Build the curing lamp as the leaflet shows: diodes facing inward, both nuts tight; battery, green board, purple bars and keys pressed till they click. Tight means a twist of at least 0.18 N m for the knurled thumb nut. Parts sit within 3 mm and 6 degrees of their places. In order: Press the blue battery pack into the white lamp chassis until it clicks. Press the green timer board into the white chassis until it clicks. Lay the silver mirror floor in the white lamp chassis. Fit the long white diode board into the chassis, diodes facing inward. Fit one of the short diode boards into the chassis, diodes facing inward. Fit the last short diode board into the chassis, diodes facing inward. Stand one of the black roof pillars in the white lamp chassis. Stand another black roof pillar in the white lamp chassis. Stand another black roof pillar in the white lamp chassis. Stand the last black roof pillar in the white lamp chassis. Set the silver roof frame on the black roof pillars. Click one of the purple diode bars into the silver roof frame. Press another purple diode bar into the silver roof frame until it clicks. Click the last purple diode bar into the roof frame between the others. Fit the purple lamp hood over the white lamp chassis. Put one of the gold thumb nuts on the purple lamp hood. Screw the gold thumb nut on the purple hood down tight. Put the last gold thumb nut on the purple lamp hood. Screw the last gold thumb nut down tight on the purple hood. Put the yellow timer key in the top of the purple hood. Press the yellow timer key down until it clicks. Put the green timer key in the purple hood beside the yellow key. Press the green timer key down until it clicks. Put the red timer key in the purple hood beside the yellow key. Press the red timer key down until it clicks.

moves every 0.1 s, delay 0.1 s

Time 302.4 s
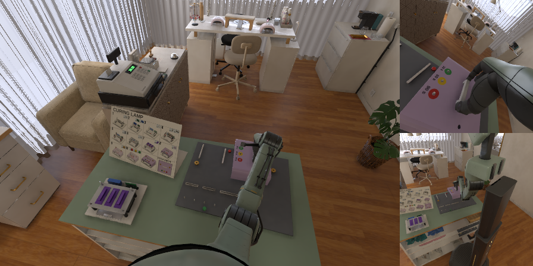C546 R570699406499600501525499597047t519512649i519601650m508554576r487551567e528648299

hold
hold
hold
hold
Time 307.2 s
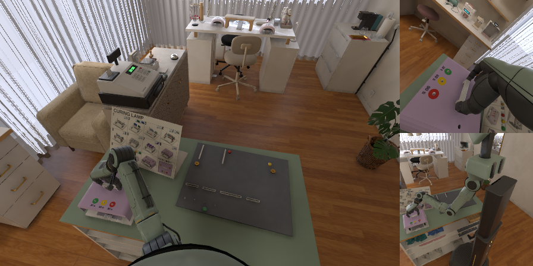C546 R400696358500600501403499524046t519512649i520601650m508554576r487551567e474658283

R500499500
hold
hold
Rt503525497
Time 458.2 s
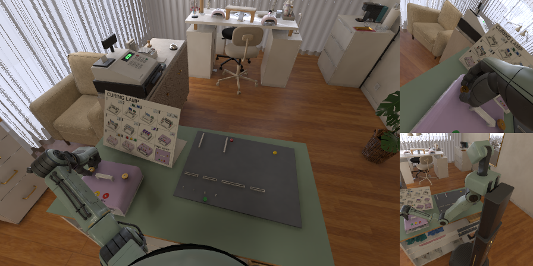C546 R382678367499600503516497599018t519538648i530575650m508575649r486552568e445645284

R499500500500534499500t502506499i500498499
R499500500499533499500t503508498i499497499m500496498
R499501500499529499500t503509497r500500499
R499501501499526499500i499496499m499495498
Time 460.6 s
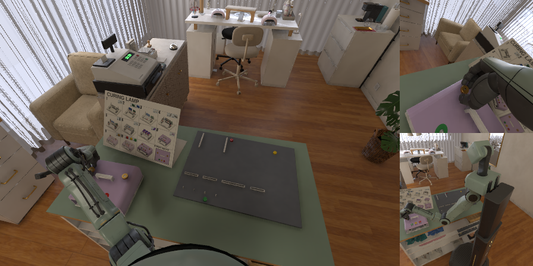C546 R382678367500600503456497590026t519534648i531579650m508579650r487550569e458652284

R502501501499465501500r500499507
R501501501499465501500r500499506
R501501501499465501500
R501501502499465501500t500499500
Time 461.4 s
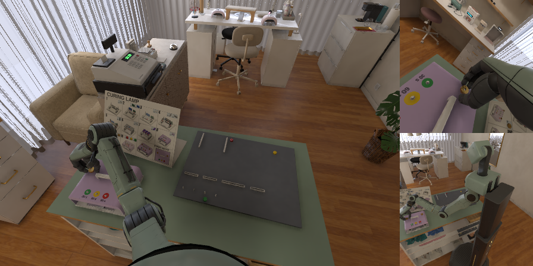C546 R382678368497600501400497502026t520534648i531579650m508579650r487549578e459640304

R500500501499470500500
R500500501499473500500
R501500501499476500500t499499500
R500500501499479500500
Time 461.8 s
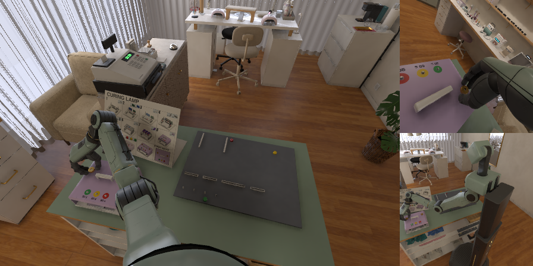C546 R382678368498600499409498458026t520534648i531579650m508579650r487549578e454626314

R500500501499481500500
R500500500500488500500t498498501
R500500500500496500500
Rt499500500
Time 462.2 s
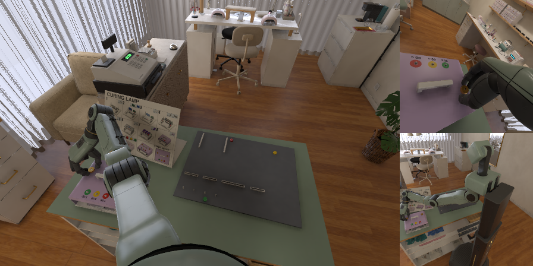C546 R383678368498600498421497438027t519533649i531579650m508579650r487549578e450616319

hold
hold
Rt501500500
Rt501503500i500497500m500497500r500500501
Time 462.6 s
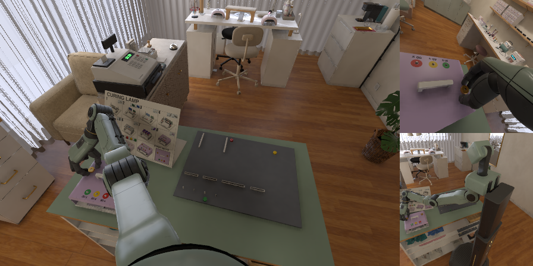C546 R382678368498600498421497438026t519533649i531579650m508579650r487549578e450616319

R500500500500501500500t501502500i500499500m500499500
R500500500500505500500t502514497i499494499m500494498r500500499
R500500500500511500500t503525492i498488496m499488495r500500496
R500501500500516500500t503530489i498485495m499486494
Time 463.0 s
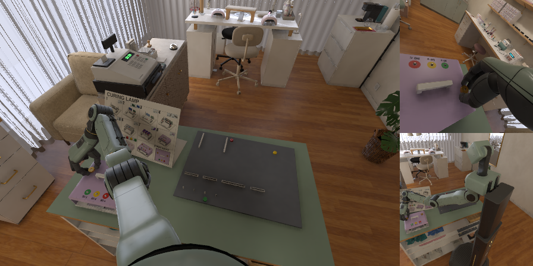C546 R383678368498600498416497445017t520539648i530576650m508575649r487549578e452621317

R500500499500521501500t502520493i499489496m500490496r500500497
R500500499500524501500t502521492i499488496r500500497
R500500499500526500500t502520493r500500497
R500500499500530500500t502519494i498490497r500500497
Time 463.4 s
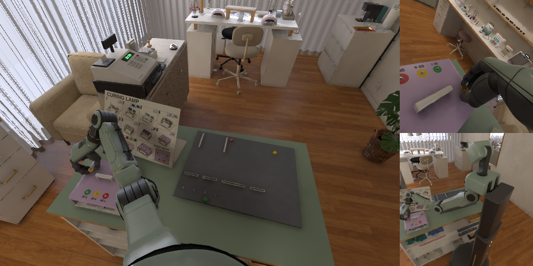C546 R383678368497600499402497478016t519540648i532575649m508574649r487549573e458635308

R500500498500534500500t502518494m499492497r500501497
R500500498500536500500t502517495i498491498m499493498r500501497
R499500499501536500500t502515496i498492498r500501497
R499500499501535500500t502514496m500494498r500501497
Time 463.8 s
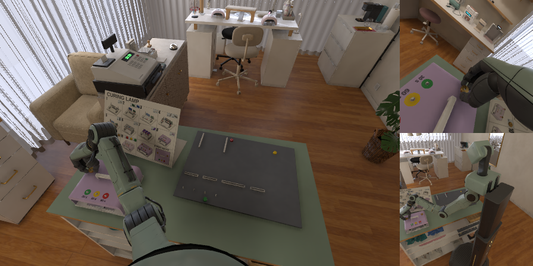C546 R383678368497600501405497531016t519539648i531575650m508574649r487550570e461647295

R499500499500535500500t502513496i498493498
R499501499500535500500t502511497i499494498m500495498r500502498
R499501499501535499500t502510497i499495498m500496498
R499500499501535499500t502509497
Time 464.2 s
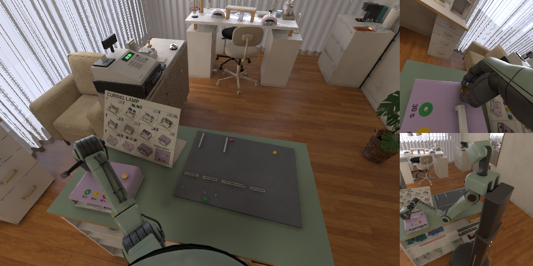C546 R382678367497600502435497576017t519539648i531575650m508574649r487552567e460652286

R499501499500535499500m500497499
R498501500500536499500t502510497m500496498
R498500500500536499500t502514496i499493498m500494498
R499500500500536499500t503518495i499492498m500493497
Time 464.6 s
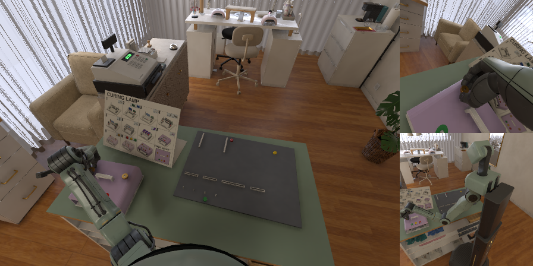C546 R382678367498600503483497599017t519539648i531575649m508575649r487552567e453650283

R498500500500538498500t503518494i499491497
R498500500500538498500m500492497
R498500501500537498500t503517495i498491498m500493498
R498500501500535499500t503516495i498492498
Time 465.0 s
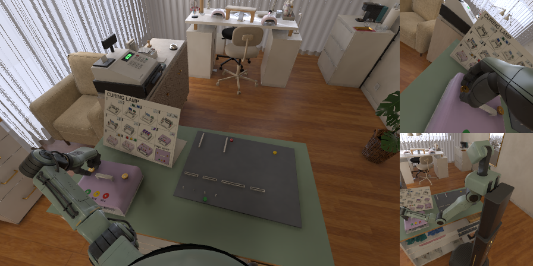C546 R382678367500600503539497592016t519539648i531574649m508574649r487552567e441641286

R499500501500532499500
R499500501499528499500t503515496i499493498
R499500501499525499500t503513496i499494498m500495498
R499500501499516499500t503512497
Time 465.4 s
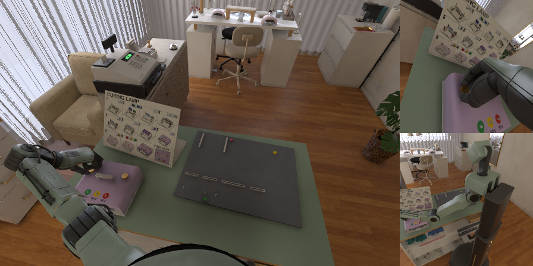C546 R382678367501600503575497566017t519539648i531575650m508574649r487552567e430626292

hold
R500500500t503511497i499495498
hold
Rt503510498i499496499m500496499
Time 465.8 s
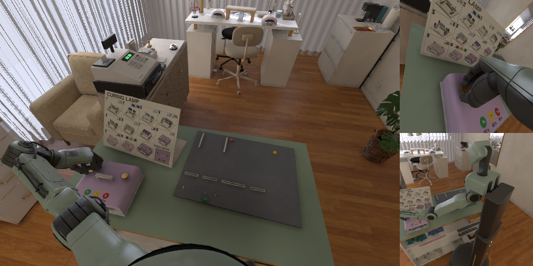C546 R381678367502600502578497562017t519539648i531575649m508575649r487552567e429624293

R500500500500499499500t501504499i500498500m500498500
R500500500500497499500t499500500i500500501m500501500
R500500500500490500500t500499500i500501500
R500500500500482500500
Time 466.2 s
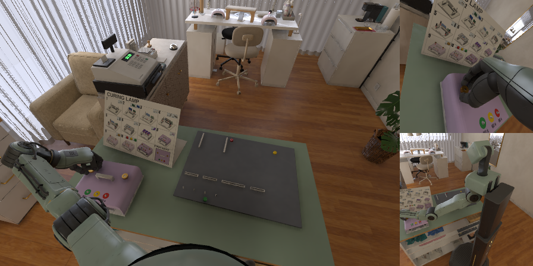C546 R382678367502600503574497568020t519537648i531576650m508576650r487552567e430627292

R501501500499476500500t500499500m500501500
R501501499499471500500t500498500i500502500m500502500
R501501499500468500500
R502501500501465500500
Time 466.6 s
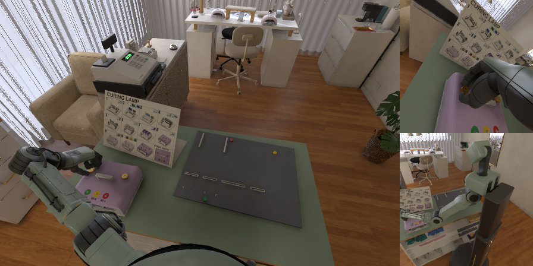C546 R382678367502600502539497592023t519536648i531578650m508578650r487552567e440640286

R502501500500462500500i500500499
R502501500500462500500i500499500r500500501
R502501500500463501500
R501501500500464501500r500499502
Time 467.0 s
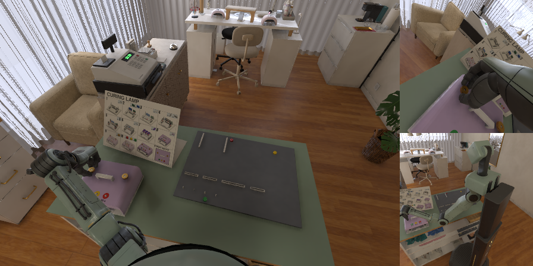C546 R382678367500600503483497598024t519535648i531577650m508578650r487552568e453650283

R501501501500464501500i500501500r500499502
R501501501499464501500i500501500r500499502
R501501501499465501500
R501501501499465501500
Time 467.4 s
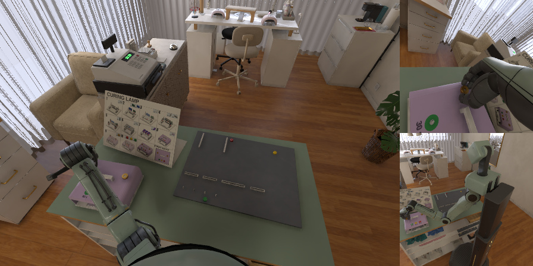C546 R382678367498600503434497575024t519535648i531578650m508578650r487551570e460652286

R501501501499465500500t500499500r500499502
R501501501499465500500
R501500502499465501500
R501501502499464501500
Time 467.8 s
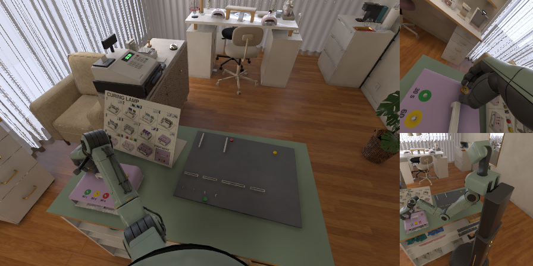C546 R382678368498600502405497531024t519535648i531578650m508578650r487550572e461648295

R501501502499462500500r500500502
R500500501498463500500r500499502
R500500501498468500500t499499500
R500500501499472500500
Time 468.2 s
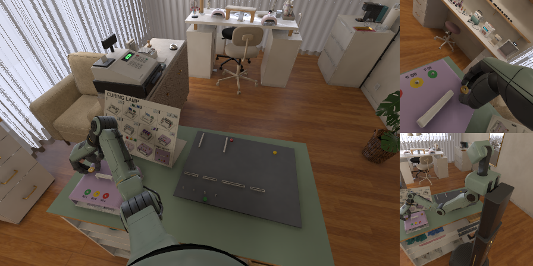C546 R382678368497600500403497477024t520535648i531578650m508578650r487549573e458635308

R500500501499474500500
R500500501499477500500t499498501
R500500501499480500500
R500500500500484500500
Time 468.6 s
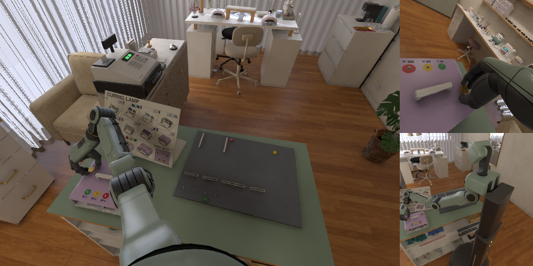C546 R382678368497600498417497444025t520534648i531578650m508578650r487549574e452620318

R500501500500492500500
hold
Rt499499500
R500501500500500500500
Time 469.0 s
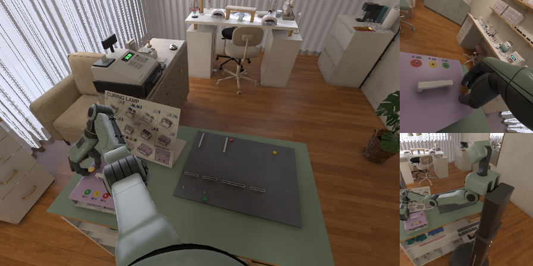C546 R382678368497600498422497438025t519534649i531578650m508578650r487549574e450615320

Rt500502500i500498500m500498500r500499506
R500501500500502500500i500499500m500499500
R500501500500505500500t501512497i499495498m500495498r500500503
R501501500500510500500t503524493i498489497m500490496r500501497
R501501500500515500500t503530489i498486496m499486495r500500496
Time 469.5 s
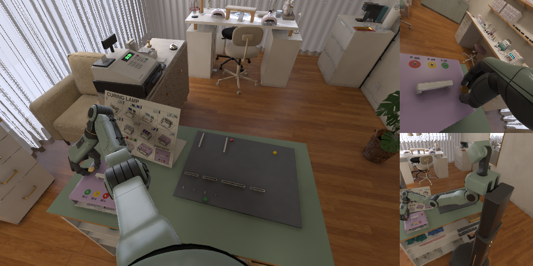C546 R383678368498600499417497444018t519539648i530576649m508576649r487549578e452620317

R500500499500520500500t503525491m499488495r500500497
R500500499500524500500t503523492m499489496r500500497
R500500499500526501500t503520493i498489496m500492496r500500497
R500500499500529501500t503517494i498491497m500493497r500501497
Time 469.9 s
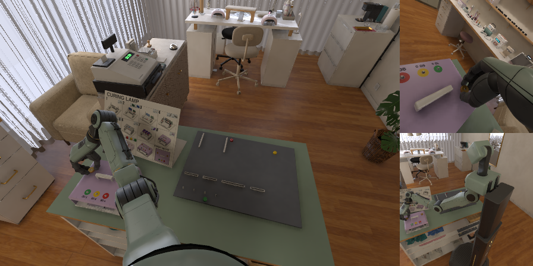C546 R383678368497600499403497476016t519540648i531575649m507574649r487549573e457635309

R500500499500534500500t502515495i499492498m500495498r500501497
R500500499500536500500t502514496i499493498r500501497
R500500498500536500500t502513496r500501497
R499500499500536500500t502512496m501495498r500501497
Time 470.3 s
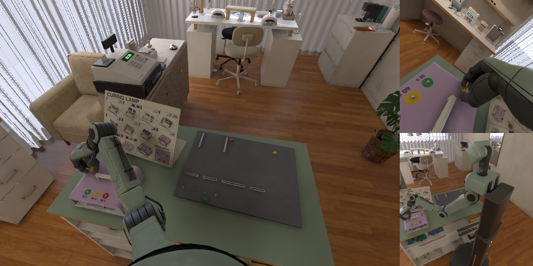C546 R383678368497600500404497529017t519540648i531576650m507575649r487550570e462647296

R499500499501535500500r500501498
R499500499501535500500i499493498m500496498r500501499
R499500499501535499500
R499500499500535499500
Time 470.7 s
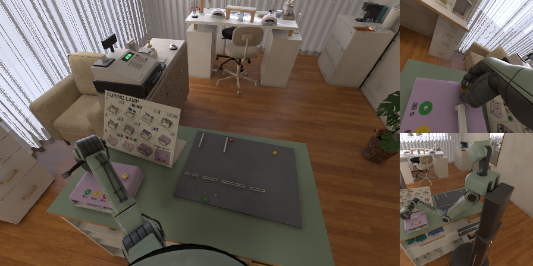C546 R383678367497600502433497574017t519539648i531575650m508575649r487551568e460652286

R498500499500535499500t502516496i498491498m500493498
R498500499501535499500t502516495i498490497
R499500500501535499500t502517495
R498500500500537499500t502515496i498492498
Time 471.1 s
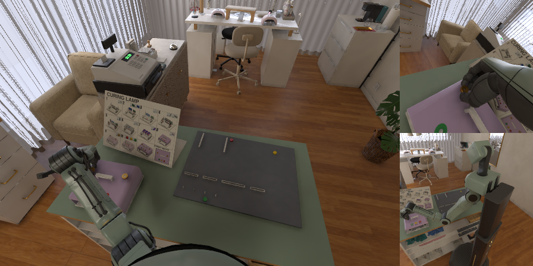C546 R382678367498600503480497598016t519539648i531575650m508574649r487551568e454651283

R498500500500538499500t502513496m500495498
R498500500500537499500t503512497i499493498
R499500500500537499500t503511497i499494498m500496499
R499500500499536499500t503509498i499495498m500497499
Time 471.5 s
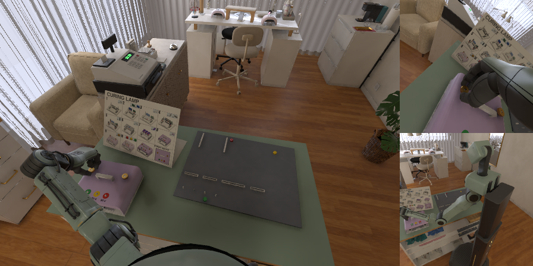C546 R382678367500600503537497593017t518539648i531575650m508574649r487551568e442642285

R499500501499532498500t503508498
R499500501499528498500i499496499
R499500500500524499500
R499500500500514499500
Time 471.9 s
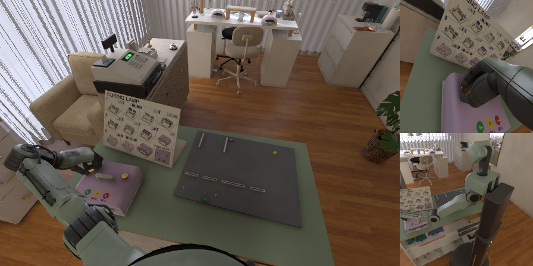C546 R382678367502600503573497568018t518538648i531575650m508575649r487551568e431628291

hold
R500500500499500500500
R500500500499500500500
Rt502506499i499496499m500498499
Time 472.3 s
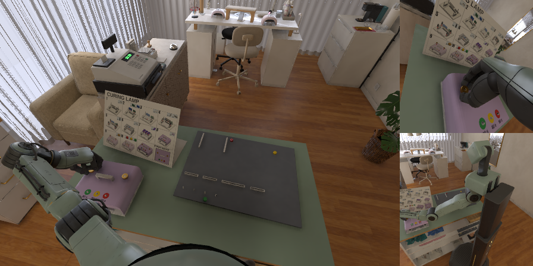C546 R382678367502600503576497565018t519538648i531575650m508575649r487551568e430626292

R500500500500498500500t500502500i500499500m500499500
R500500500500495500500t500499500i500501500m500501500
R500500500499487500500
R500501500500479500500t500499500i500501500m500501500
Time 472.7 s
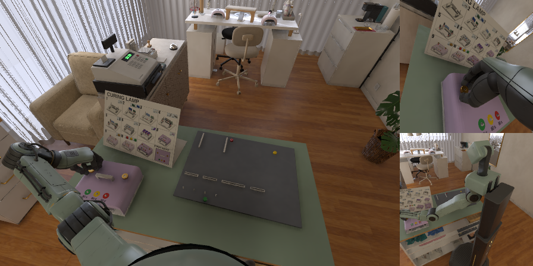C546 R382678367502600502569497573021t519537649i531576650m508576650r487551568e432629291

R501501499500473500500t500499500i500501500m500501500
R502501499500468500500t499498500i500502500m500502500
R502501500500465500500t499498500m500502500
R502501500500464500500t499498500
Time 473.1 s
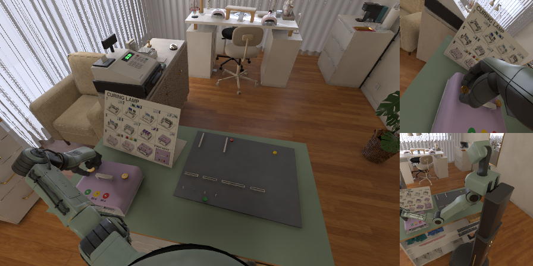C546 R382678367501600503528497596024t519535649i531578650m508578650r487551568e443643285

R501501500500462500500t500498500r500499501
R501501500500462501500r500499503
R502501500500463501500
R502501501500464501500
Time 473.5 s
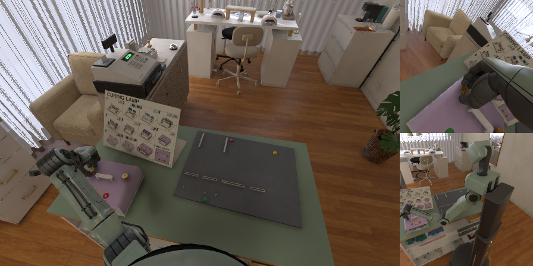C546 R382678367500600503472497596026t519534648i531578650m508578650r487550570e455651283

R501501501500465501500
R501501501500465501500
R502501501499465500500
R502501501499466500500
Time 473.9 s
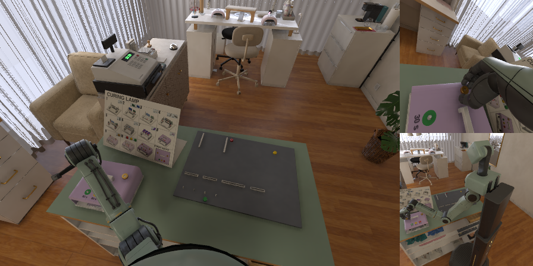C546 R382678367499600503427497568026t519534648i531578650m508578650r487550570e461652287

R501501501499465501500
R501501502499464501500
R501501502499464501500r500499501
R501501502499463500500
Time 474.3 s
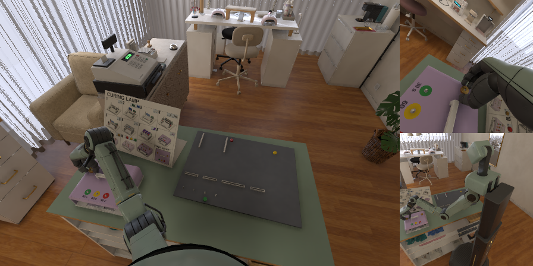C546 R382678368497600502402497520025t519534648i531578650m508578650r487550571e461646297

R500501501499463500500
R500500501498467500500r500500501
R500500501499471500500
R500501501499474500500
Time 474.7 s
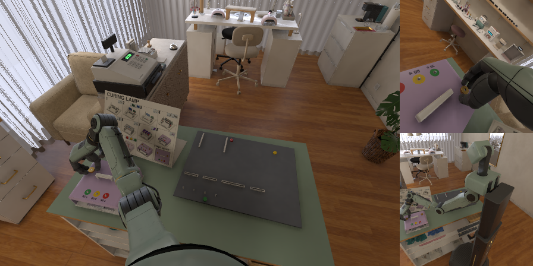C546 R382678368497600500405497470025t519534648i531578650m508578650r487550572e457633310

R501501501499477500500
R500500501499479500500
R500500501499482500500t498499500
R500500501500489500500
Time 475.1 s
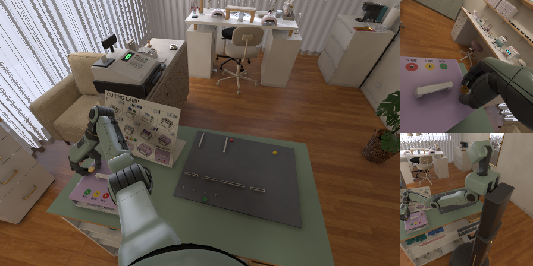C546 R382678368498600498419497441025t520534648i531578650m508578650r487550572e451618319

R500500500500496500500
Rr500500501
Rt500499500
Rt501500500i500499500m501499500r500499508
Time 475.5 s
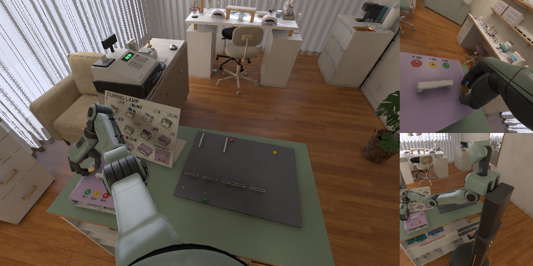C546 R382678368498600498422497438026t518534648i531578650m508578650r487550573e450615320

R500500500500501500500t501504500i500496500m501496500r500499507
R500500500500503500500
R500500500500508500500m500497500
R501501500500514500500t501504499i500497499m499498499
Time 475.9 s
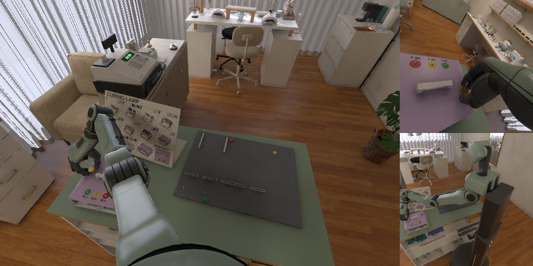C546 R382678368498600498418497443021t519536648i531576650m509576650r487549580e451619318

R501501500500519500500t502512496i499494497m499494497r500500497
R501500500500523500500t503518494i498491497m499492496
R501500499500525501500r500500496
R500500499500528501500t503519494i498488497m500490496r500500497
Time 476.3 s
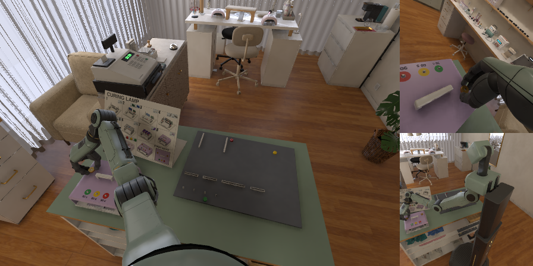C546 R383678368497600499404497473017t519539647i531575650m507574649r487549577e457634309

R500500499500532500500t503520493r500500497
R500500499501535500500t503520494m500490496r500500497
R500500499501535500500t503518494r500500497
R500500499500535500500t503517495i498490497m500492497r500501497
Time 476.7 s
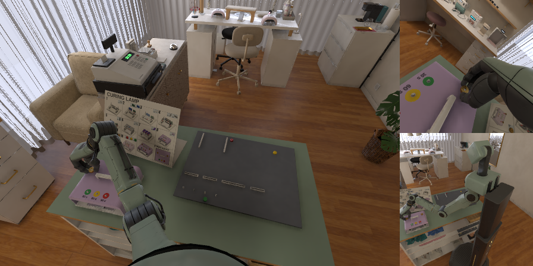C546 R383678368497600501403497524016t518539647i531574650m508574649r487549573e462646297

R500500499500536500500t503515495i498491497m500493497r500501497
R499500499500536500500t503513497i499492498m500493498r500501497
R499500499500535499500t502512497m499494498r500501497
R499500499501535499500t502511497i499493498
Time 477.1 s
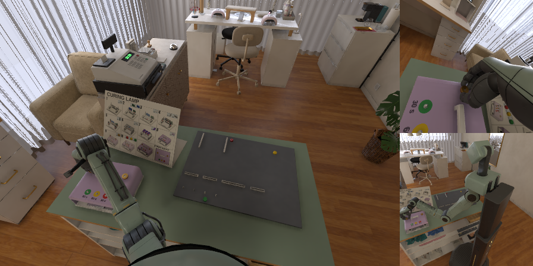C546 R382678367497600501430497571017t518538648i531574650m508574649r487550569e461652287

R499500499501535499500t502510497i498494498m500495498r500501498
R499500499500535499500t502508498i498495499m500496499r500501499
R499500499500535499500t502507498i499495498
R499500499500535499500i499496498m500497498
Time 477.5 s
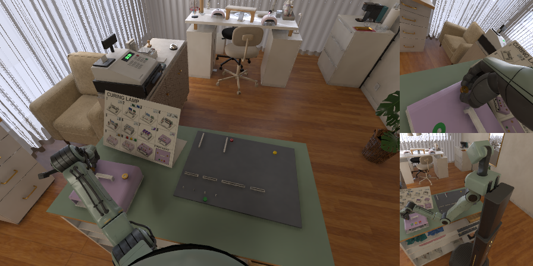C546 R382678367499600503476497597018t518538648i531575650m508574650r487551567e454651283

R499500500500536499500t502506498m500497498
R499500500500537499500t502507499
R499500500500538499500t503511497i499494498m500495498
R499500500500537499500t503517495i499491498m500492498
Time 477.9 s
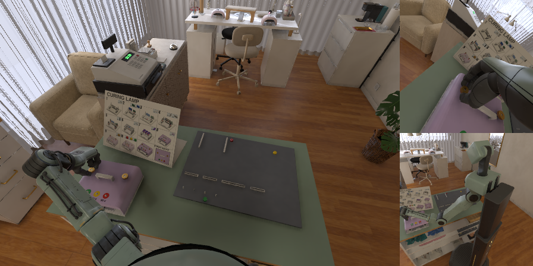C546 R382678367500600503532497595018t518538648i531574649m508574649r487551567e443643285

R499500500500533499500
R499500500499530499500
R499500500499523499500t504514496i498493498m499493497
R499500500499511500500t504512497m499494497
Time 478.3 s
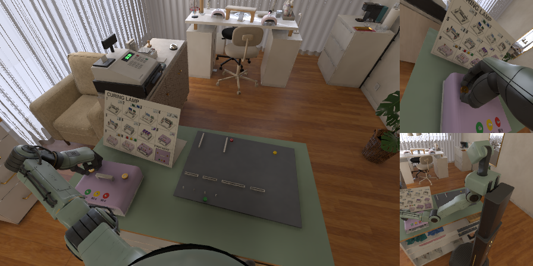C546 R382678367502600503570496571017t517538648i531574650m508574650r487551567e432629291

Rt504510498i499495499m500495498
Rt504509498
R500500499500500500500t503509498m500496498
Rt502507498i499495498
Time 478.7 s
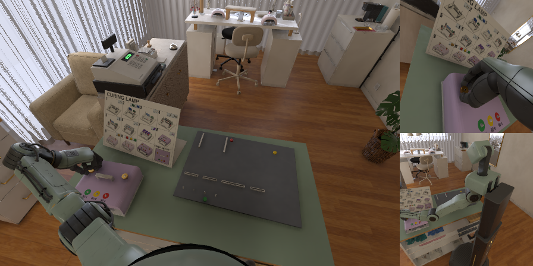C546 R382678367502600502572497570017t519538648i531574650m508574650r487551567e431628291

Rt502506499i499496499m500497499
Rt502505499
R500500500500499500500t501503499i499498499m500499499
R500500500500498500500t500501500i500499500m500499500
R500500500500493500500t500499500i500501500m499500500
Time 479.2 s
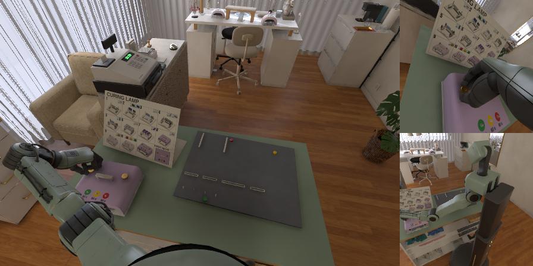C546 R382678367502600503571497570019t519537648i531575650m508575650r487551567e431629291

R500500500500484499500m500501500
R501500499500476500500t500499500i500501500
R501501499500470500500t500499500m500502500
R501501500500465500500t500498500i500502500m500502500
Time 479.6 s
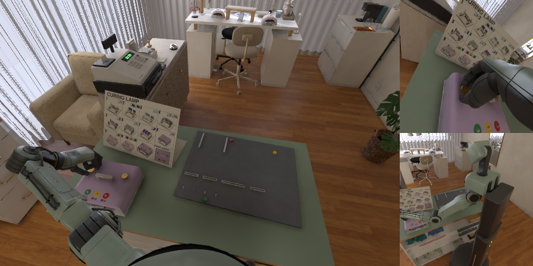C546 R382678367501600503549497587021t519536648i531577650m508576650r487551567e439639286

R501501500500463500500m500502500
R502501500500463500500t500498500
R502501500500463501500r500500501
R502501501500464501500
